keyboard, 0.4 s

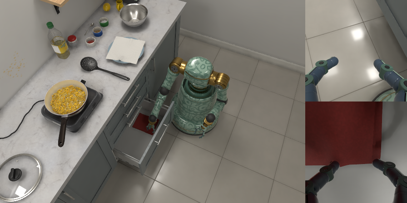R -86 1980 965, -16 97 -19, 89 6 -45, 37, tips 0 -24 96, 0 23 97. L 279 1729 802, -50 76 -42, -64 0 77, 40, tips 0 25 97, 0 -25 97. Camera 2193, -3 84 54, 100 3 0

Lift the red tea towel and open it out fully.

R> d12 f3 s9 i1 j2 x37 thumb 0 18 -6 index 0 -25 -10
